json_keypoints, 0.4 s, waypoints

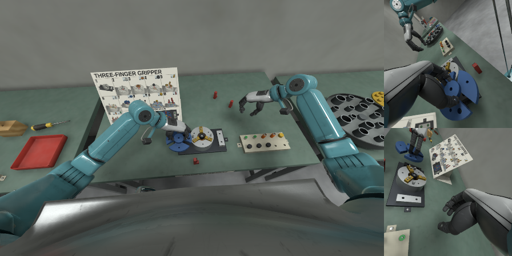R 465 -302 171, 0 0 -100, 64 77 -1, 29, tips 15 25 125, 24 69 126, 6 69 126. L 376 35 125, 0 0 -100, -15 99 0, 39, tips 16 -19 124, 25 -73 126, 5 -74 124. Base. Camera 96 -5 651, 53 -4 -85, -8 -100 0
{"right": {"points": [465.1, -301.1, 291.2, 449.1, -320.5, 171.3, 480.5, -282.8, 171.0], "thumb": [15.0, 25.0, 124.7], "index": [24.3, 69.0, 125.6], "middle": [6.1, 69.1, 125.6]}, "left": {"points": [376.1, 34.9, 244.6, 371.8, 64.4, 124.6, 380.4, 5.8, 124.6], "thumb": [15.6, -19.5, 124.4], "index": [24.8, -73.4, 125.8], "middle": [5.4, -74.1, 124.5]}, "base": [0.0, 0.0, 0.000]}

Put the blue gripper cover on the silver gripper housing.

{"right": {"points": [465.0, -301.3, 291.1, 449.0, -320.7, 171.2, 480.5, -282.9, 171.0], "thumb": [15.1, 24.7, 124.8], "index": [24.3, 69.1, 125.6]}, "left": {"points": [400.5, -56.1, 257.4, 397.9, -35.2, 137.2, 404.8, -79.0, 137.6], "thumb": [19.2, -50.4, 115.4], "index": [22.1, -53.9, 120.7], "middle": [5.4, -61.7, 120.6]}}
